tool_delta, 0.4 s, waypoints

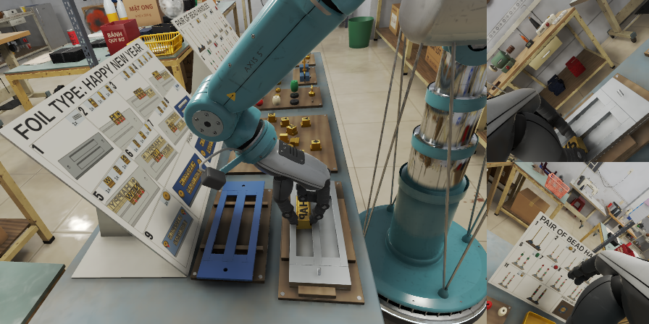R 79 60 954, 0 100 0, -92 0 38, 96, tips 15 -12 123, 21 106 124, 4 106 125. L 53 352 345, 3 100 3, -99 3 10, 6, tips 16 -30 125, 16 -59 126, 7 -45 65. Base. Camera 379, -7 56 82, 99 13 0

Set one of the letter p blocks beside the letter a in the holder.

L500500500500500500502t500501500i500498500m500500500 B500500500
